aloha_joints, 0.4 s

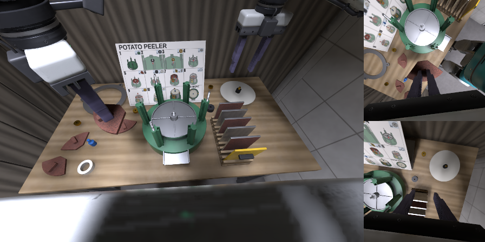R joints 105 36 -92 71 -81 100 -146, 555 -253 257, 0 0 -100, 2 -100 0, 62. L joints 111 48 -82 122 115 -102 26, 336 179 287, 0 0 -100, -78 -63 0, 15. Torso joints 330. Base. Head -3 56. Camera 141 -4 527, 56 -3 -83, -5 -100 0
[1.935, 0.841, -1.433, 2.132, 2.004, -1.781, 0.461, 0.12, 1.831, 0.633, -1.614, 1.242, -1.407, 1.742, -2.542, 0.48, 0.330, 0.000, 0.000, 0.000, -0.052, 0.977]

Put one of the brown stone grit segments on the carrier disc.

[1.925, 0.559, -1.470, 1.891, 1.952, -1.740, 0.559, 0.00, 1.829, 0.634, -1.614, 1.243, -1.407, 1.740, -2.542, 0.48, 0.332, 0.000, 0.000, 0.000, -0.050, 0.976]
